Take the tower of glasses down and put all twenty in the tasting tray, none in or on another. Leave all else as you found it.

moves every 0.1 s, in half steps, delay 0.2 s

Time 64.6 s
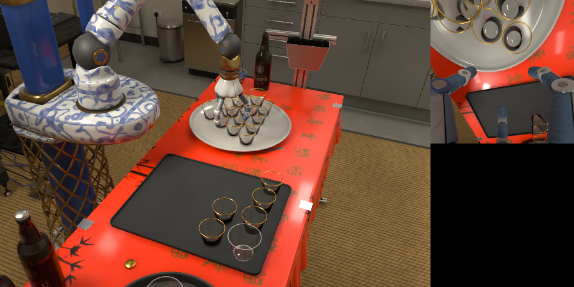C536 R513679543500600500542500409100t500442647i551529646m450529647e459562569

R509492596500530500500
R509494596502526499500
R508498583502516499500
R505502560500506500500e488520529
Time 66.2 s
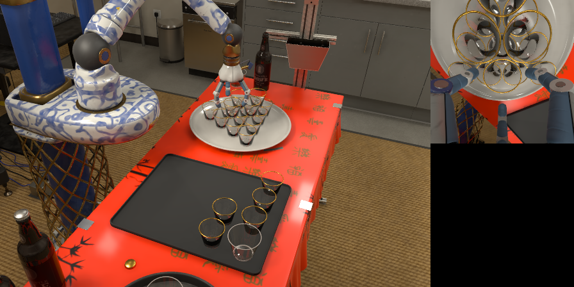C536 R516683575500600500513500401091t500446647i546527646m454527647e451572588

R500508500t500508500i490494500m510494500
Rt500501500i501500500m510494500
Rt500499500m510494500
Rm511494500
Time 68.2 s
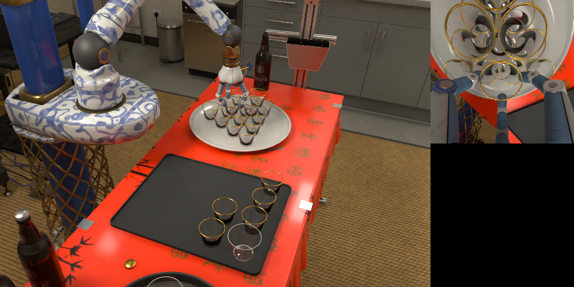C536 R516682571501600500513500401057t500455646i535521646m479512645e452571587

R497502393499514503500
R496506391498516501500
R497508393500518500500
R497510393500518500500
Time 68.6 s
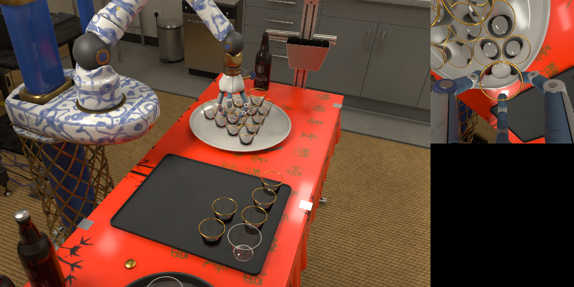C536 R515681549500600500505500400057t500455646i535521646m479513646e458568579

R496510391498518501500e540510455
R496510391498518501500e540514455
R497510393499518498500e540516449
R497508393499518498500
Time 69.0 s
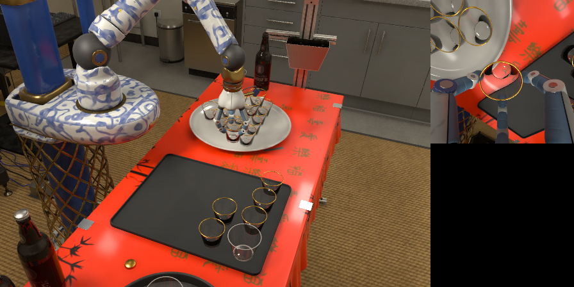C536 R515684525500600500491500400057t500455646i535521646m479513646e467569568

R495510394500518500500
R497512393500518500500
R497516393498518501500
R498524395497516499500e536538435
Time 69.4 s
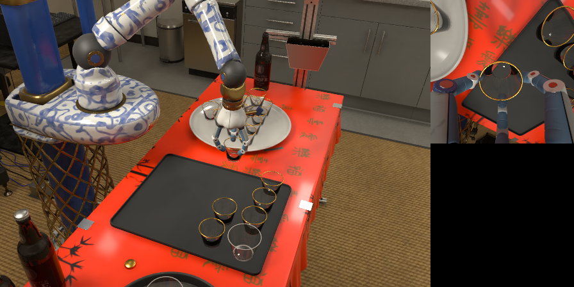C536 R514686502500600501478501403057t500455646i535521646m479513646e475572555

R497538404499512498500e535546434
R497550413499508498500
R497556441
R500556468i490492497m506496498
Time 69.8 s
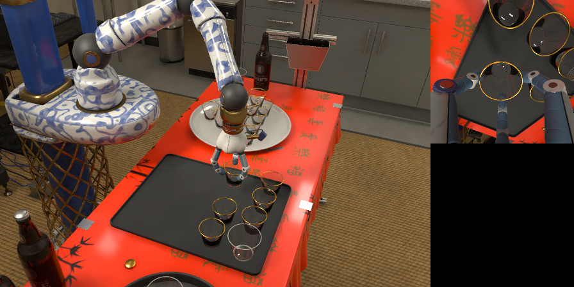C536 R514693480500600501467501405057t500455646i535521646m479513646e484581540

R500544489
R501526497
R499512503
hold
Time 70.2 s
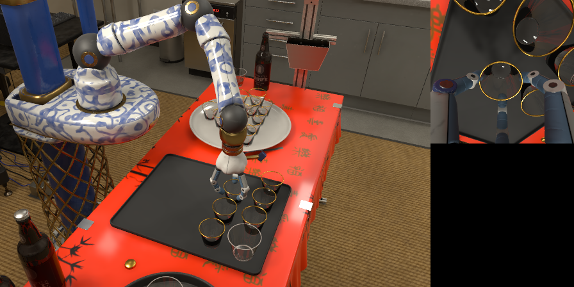C536 R514703473500600501467501406057t500455646i534520646m479512646e488589531

hold
R500502500t500507499i494494499m505498499
Rt500502500i498498500m502499500
Rt500499500i501500500m499500500
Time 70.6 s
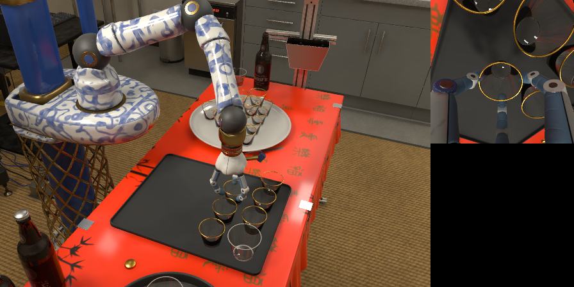C536 R514704473501600500467500406056t500455646i534520646m479512646e488589530

Rt500499500i501500500m499501500
Rt500498500i501501500m498501500
Rt500498500i502501500m498501500
Rt500495500i505503500m494504500
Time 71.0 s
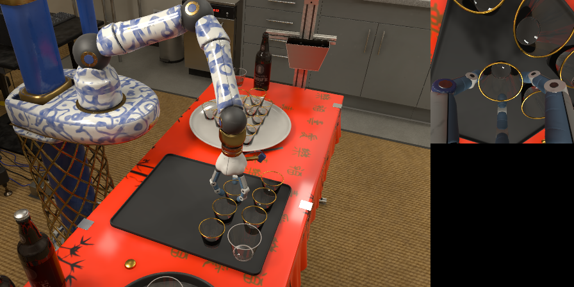C536 R514704473501600500467500406060t500454647i535521646m477513646e488590530

R500496500t500490500i510505500m484509500
R500484500t500486500i514507500m476514500
R499468503t500490500i510505500m479512500
R500444511t500496500
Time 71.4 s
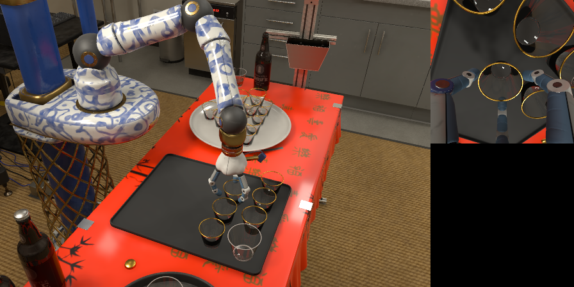C536 R514704473501600500467500406079t500445647i542525646m467519647e488590530

R505424524501498502500t500501500e481458538
R512428551501488502500t500503500
R518444575500476500500t500503500
R518462581500468500500
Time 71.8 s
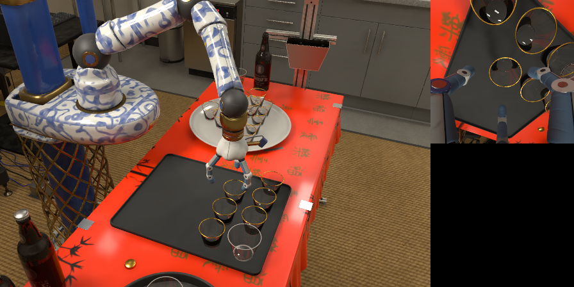C536 R514691477500600500468500405101t500439647i550529646m450529647e485582535

R519476577501466502500
R519486572501464502500
R517490573501462502500e483488542
R516492576500464500500e483490542
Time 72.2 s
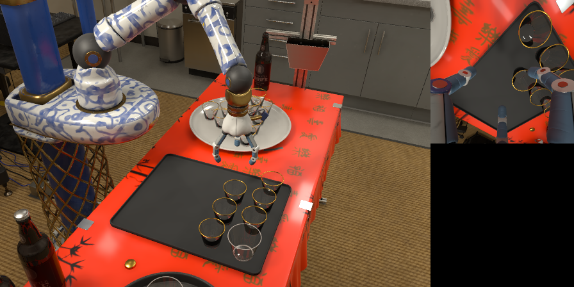C536 R518683494500600500492500400100t500441647i550529646m450529646e479574546

R518494575500464500500e481490538
R517494573500464500500
R517494573501464502500
R518494575501462502500
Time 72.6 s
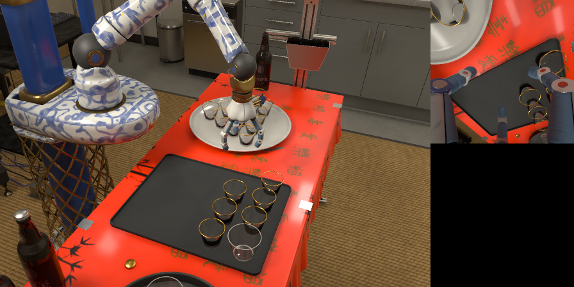C536 R522682510500600500520499402100t500441647i550529646m450529646e475571555

R518494575502462499500
R517494573502464499500
R517494573500464500500e486500529
R518494575500464500500e486502529
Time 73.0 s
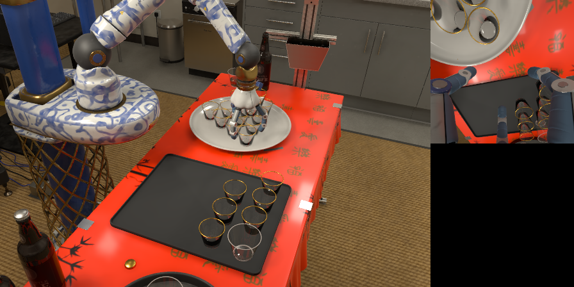C536 R526680527500600500547500412100t500441647i550529646m450529646e471569561

R518494575500464500500e486502525
R517492573502464499500e488502522
R517492573502464499500
R518494575500464500500
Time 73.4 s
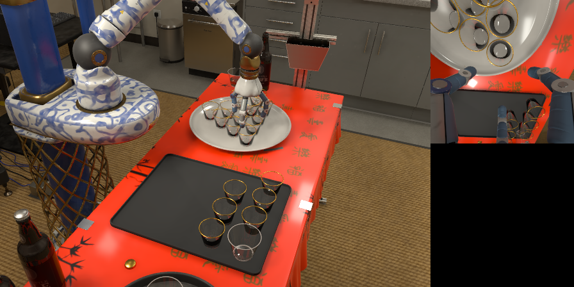C536 R529679543500600500569500428100t500441647i550529646m450529646e468570567

R518496575500464500500
R519496583500464500500
R520496587500468500500
R517498579502480499500
